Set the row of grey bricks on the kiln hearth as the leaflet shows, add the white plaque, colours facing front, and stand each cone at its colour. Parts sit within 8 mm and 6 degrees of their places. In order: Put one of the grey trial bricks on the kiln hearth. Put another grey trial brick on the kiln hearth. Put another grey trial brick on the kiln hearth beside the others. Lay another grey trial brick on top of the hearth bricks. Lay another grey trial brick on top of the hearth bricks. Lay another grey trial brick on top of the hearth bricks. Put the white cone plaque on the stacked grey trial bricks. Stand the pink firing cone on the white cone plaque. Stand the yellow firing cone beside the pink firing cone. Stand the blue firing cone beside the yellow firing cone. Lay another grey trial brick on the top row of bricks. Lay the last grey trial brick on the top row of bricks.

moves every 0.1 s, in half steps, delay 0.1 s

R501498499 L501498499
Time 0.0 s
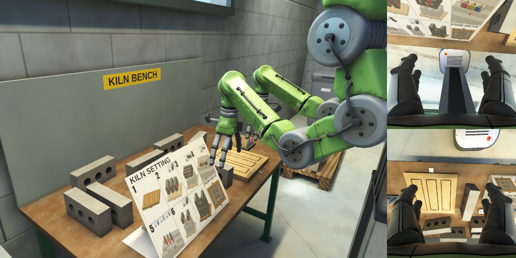C521 R573606523499600501446500416126t518426647i518574647m482574647r482426647e627565473 L530603459501600500552500585126t518574647i518426647m482426647r482574647e570566397

R490504498t500506500i500494500m500494500r500506500
R472516499t500512500i500489500m500489500r500511500
R450530500500502500500t500511500i500489500m500489500r500511500
R431540503500506500500t500509499i500490499m500490499r500510499
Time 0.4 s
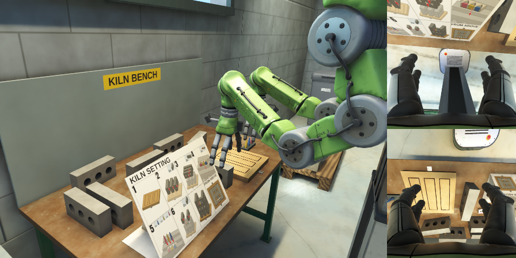C521 R569609524499600501446500416114t518435647i518565647m482565647r482435647e625566474 L530603459501600500552500585126t518574647i518426647m482426647r482574647e570566397

R419546505501508501500t500506500i500489500m500489500r500511500
R416548505501508501500t500505500i500489500m500489500r500511500
R415550504501508501500t500505500i500488500m500488500r500512500
R412548501500508503500t500507500i500489500m500489500r500511500
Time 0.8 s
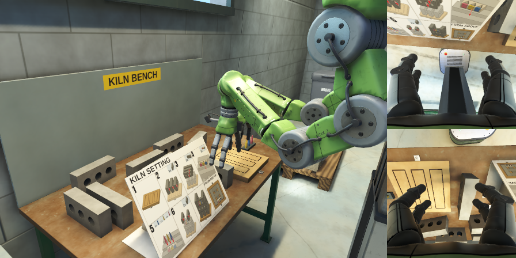C521 R549620525500600501441501419089t518445647i518550647m482550647r482450647e612569482 L530603459501600500552500585126t518574647i518426647m482426647r482574647e570566397

R411548499501508504500t500508500i500496500m500496500r500504500
R414546499503508503500t500508500i500495500m500495500r500505500
R425540500501506501500t500509500i500496500m500496500r500504500
R441532501500504503500t500501500i500493499m500493499r500507499
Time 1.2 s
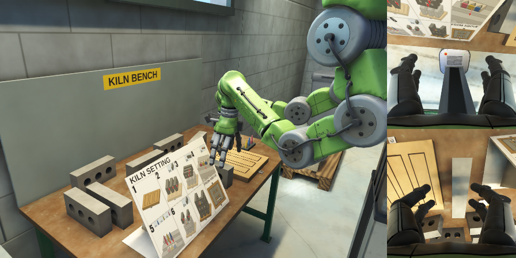C521 R531630525501600500437501423072t518455647i518543647m482543647r482457647e598568488 L530603459501600500552500585126t518574647i518426647m482426647r482574647e570566397

R460522502t500513499i500474496m500474496r500526496
R476514501503502503500t500501500i500501500m500501500r500499500
R487508498t500501500i500507501m500507501r500493501
R496502498
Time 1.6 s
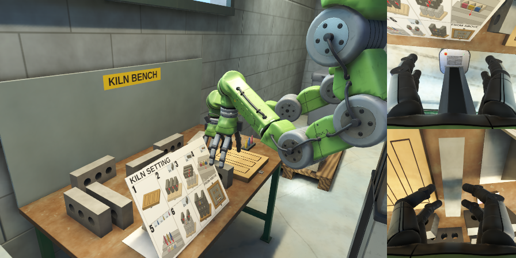C521 R525634526500600501436501423061t518459647i518536646m482536646r482464646e593567490 L530603459501600500552500585126t518574647i518426647m482426647r482574647e570566397

R497500500i500505500m500505500r500495500
L501500499
hold
R501498499
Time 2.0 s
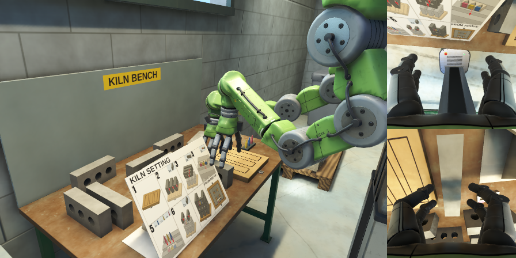C521 R524635526499600501436501423066t518459647i518541647m482541647r482459647e593567490 L530603459501600500552500585126t518574647i518426647m482426647r482574647e570566397

hold
hold
R503498497
R503496497
R503496497
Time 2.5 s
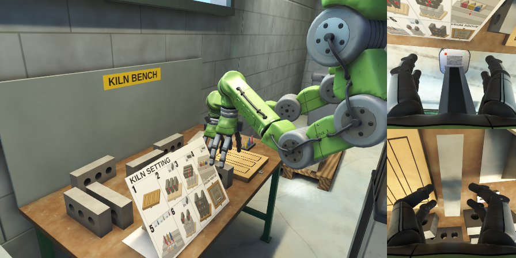C521 R524635526499600501436500423066t518459647i518541647m482541647r482459647e593567490 L530603459501600500552500585126t518574647i518426647m482426647r482574647e570566397

hold
hold
R501504499
R501524499
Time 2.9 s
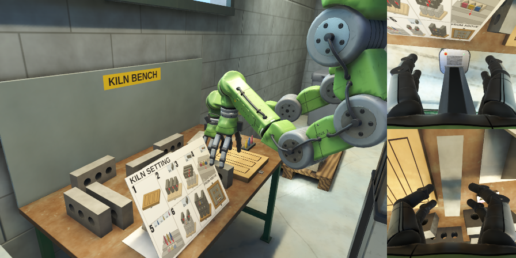C521 R524635526499600501436500423066t518459647i518541647m482541647r482459647e593567490 L530603459501600500552500585126t518574647i518426647m482426647r482574647e570566397

R501546499
R501556499
R501552499499500501500
R500538500
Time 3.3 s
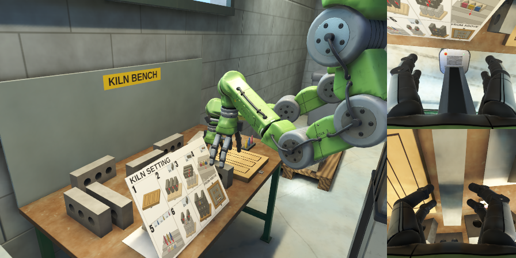C521 R524644526500600501436500423066t518459647i518541647m482541647r482459647e592568490 L530603459501600500552500585126t518574647i518426647m482426647r482574647e570566397

R503526500
R501514499
R500506497
R500502497
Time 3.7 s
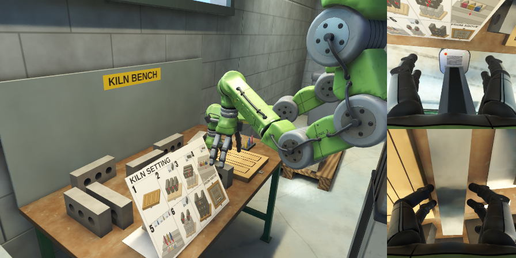C521 R524650526499600500436500423066t518459647i518541647m482541647r482459647e591569491 L530603459501600500552500585126t518574647i518426647m482426647r482574647e570566397

R501500499
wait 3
Rt500503500i500497500m500497500r500503500
Rt500508500i500492500m500492500r500508500
Rt500512500i500488500m500488500r500512500
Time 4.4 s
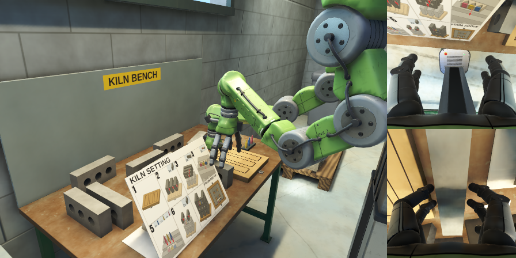C521 R524650526499600500436500423063t518461647i518540647m482540647r482460647e591569491 L530603459501600500552500585126t518574647i518426647m482426647r482574647e570566397

Rt500504500i500496500m500496500r500504500
Rt500510498i500485497m500485497r500515497
Rt500523493i500469489m500469489r500532489
Rt500534485i500454477m500454477r500547477
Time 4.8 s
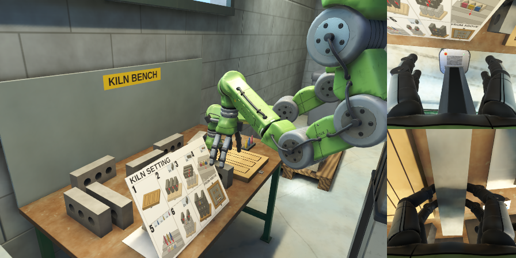C521 R524650526499600500436500423047t518468647i518531646m482531646r482468646e591569491 L530603459501600500552500585126t518574647i518426647m482426647r482574647e570566397

Rt500535485i500453476m500453476r500548476
R501494499r500547476
R500486497r500546476
R500472497
R499446499
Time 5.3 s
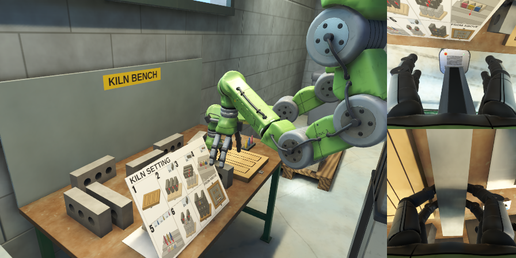C521 R524650525500600500436500423043t518471646i518530646m482530646r482471646e592569491 L530603459501600500552500585126t518574647i518426647m482426647r482574647e570566397

R494424500
R497430500
R500446497
R501450499
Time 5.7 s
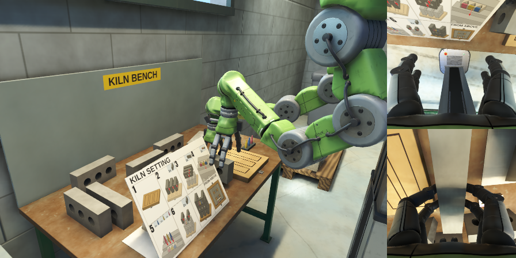C521 R524639526499600500436500424043t518471646i518530646m482530646r482471646e593568490 L530603459501600500552500585126t518574647i518426647m482426647r482574647e570566397

R500460500
R499474501
hold
hold
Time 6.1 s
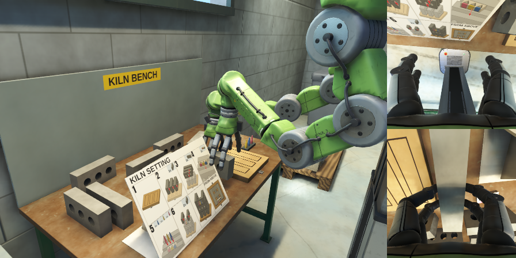C521 R524635526499600500436500424043t518471646i518530646m482530646r482471646e593567490 L530603459501600500552500585126t518574647i518426647m482426647r482574647e570566397

hold
R512482516501498501500
R527480535501496501500
R547484555501494499500
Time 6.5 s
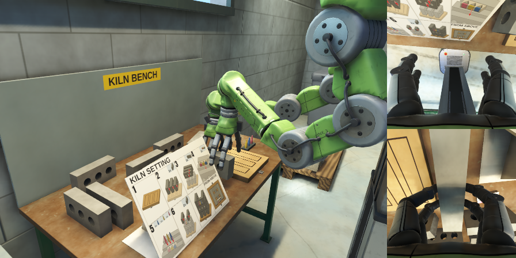C521 R525634527499600500436499423043t518471646i518530646m482530646r482471646e594567490 L530603459501600500552500585126t518574647i518426647m482426647r482574647e570566397

R561490564500492497500
R565496565500492500500e524510522
R562498557500494500500
R558500544501496499500
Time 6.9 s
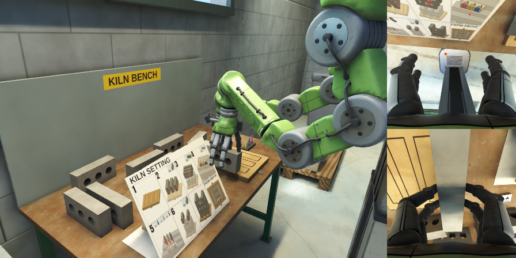C521 R536634540499600500440500420043t518471646i518530646m482530646r482471646e598568494 L530603459501600500552500585126t518574647i518426647m482426647r482574647e570567397

R547496535501496499500
R533500523
R522502515
R513504507
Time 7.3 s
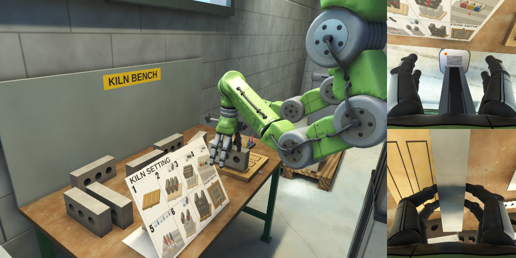C521 R546637549500600500442500418043t518471646i518530646m482530646r482471646e602570496 L530603459501600500552500585126t518574647i518426647m482426647r482574647e570567397

R506504503
R500502497
hold
R500494494
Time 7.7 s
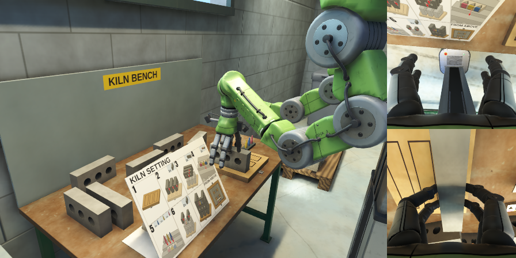C521 R548640550500600500442500418043t518471646i518530646m482530646r482471646e603571497 L530603459501600500552500585126t518574647i518426647m482426647r482574647e570567397

hold
hold
R502502496t500518495i500474492m500474492r500526492 L481500480500490500500e500492494
Rt500501500i500499500m500499500r500501500e499502501 L461500462500478500500e500484489
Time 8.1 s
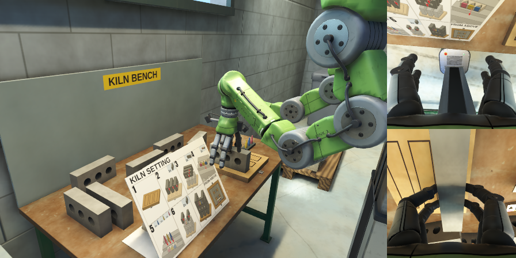C521 R548640550500600500442500418043t518471646i518530646m482530646r482471646e602571497 L530603459501600500552500585126t518574647i518426647m482426647r482574647e570567397

Rt500499500i500501500m500501500r500499500 L443498443500462500500e498486486
R502500496t500499500i500501500m500501500r500499500e500504500 L432498432500446500500e499484484
R500482497t500499500i500501500m500501500r500499500e500504500 L427498426501434501500e496484487
R497460494500502500500t500498500i500502500m500502500r500499500e500496497 L425496425500428503500
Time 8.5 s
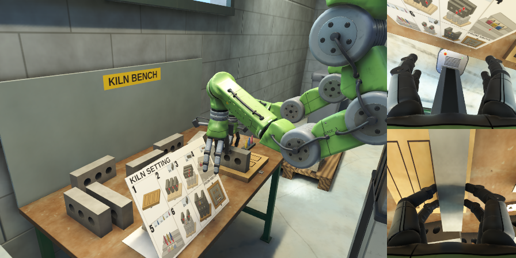C521 R548640550500600500442500418048t518468646i518532646m482532646r482468646e602571497 L519603448501600500527499596126t518574647i518426647m482426647r482574647e570563394

R478450485501508501500t500492500i500508500m500508500r500492500 L428492422499424501500
R455454473501516501500t500491500i500508500m500508500r500491500e489492500 L431490419499424501500e480492500
R444468468500522500500t500494500r500493500 L436492418499426501500
R444482468500524500500m500503500 L441492418499432501500
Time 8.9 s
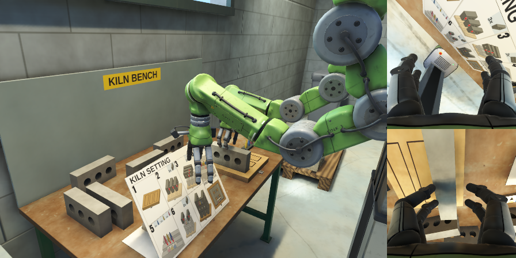C521 R541630547499600502436500423063t518459646i518539646m482539646r482460647e599569496 L501602429501600501467499594126t518574647i518426647m482426647r482574647e566561393

R457490478500518500500e482492501 L446488414499444501500e479488492
R476494487 L450486410499456501500e480482491
R490496493499502501500 L454484406499476501500
R497498494 L458484407499492501500
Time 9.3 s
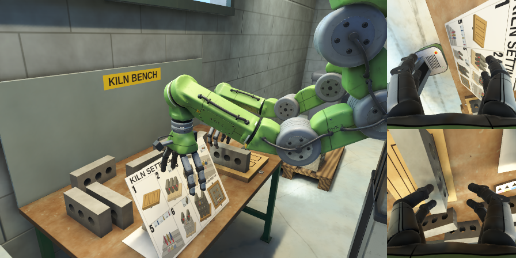C521 R533628543499600502428501430065t518459646i518540646m482540646r482459646e595567496 L489599411500600501433499575126t518574647i518426647m482426647r482574647e561559391

L465482406
L470476404
L475474402
L477472400
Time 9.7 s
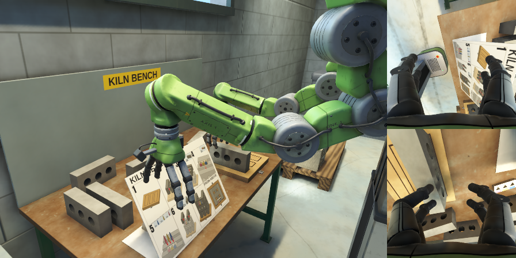C521 R532628542499600501428500431065t518459646i518540646m482540646r482459646e595567496 L482595390500600502432499574126t518574647i518426647m482426647r482574647e556554387

L483470401
L488472401
L492472408
L496472421
